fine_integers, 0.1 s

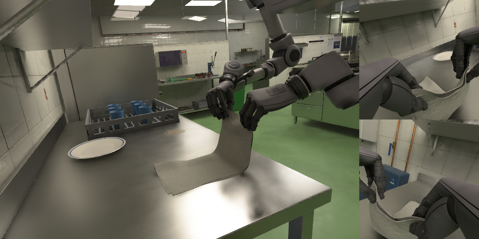R 308 -48 146, 19 47 -86, 91 24 33, 0, tips 15 31 123, 20 45 124, 5 45 125, -11 47 122, -28 48 109. L 305 62 145, 20 -46 -86, -92 21 -33, 0, tips 14 -37 126, 21 -52 126, 5 -52 126, -11 -48 122, -28 -48 110. Base. Camera 678 529 320, -33 -91 -25, -93 36 -10
30843,-4815,14616,-16989,-23676,-7778,0,1511,3074,12315,2023,4508,12380,500,4502,12471,-1075,4711,12184,-2832,4830,10932,30522,6196,14476,17455,-23462,7732,0,1433,-3742,12568,2080,-5185,12608,500,-5159,12641,-1081,-4768,12169,-2835,-4844,10962,0,0,0

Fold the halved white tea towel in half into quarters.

33408,-4802,16214,-16961,-23136,-6915,0,1813,5963,11140,1932,2905,11576,500,3693,11984,-1117,4728,12182,-2855,4912,10930,32984,6142,16179,17406,-22896,6961,15,1964,-7643,10600,1886,-2847,11518,500,-3992,11999,-1090,-4289,11935,-2877,-4924,10961,5,2,0
